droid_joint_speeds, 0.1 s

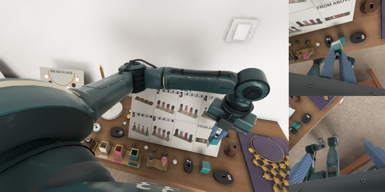R joints -21 137 34 116 -49 76 -137, 374 -243 412, 0 0 -100, 0 -100 0, 110. L joints 72 21 -74 96 74 -101 73, 446 47 224, 0 2 -100, 2 -100 -2, 12. Torso joints 452. Base. Head 42 42. Camera 92 55 627, 55 50 -67, 67 -74 0

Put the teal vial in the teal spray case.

[0.02, -0.01, 0.00, 0.01, 0.00, 0.00, 0.01, 0.00, 0.00, 0.00, 0.00, 0.01, 0.00, 0.00, 0.01, 1.00, 0.000, -0.115, 0.138, 0.31, 0.00, 0.00]
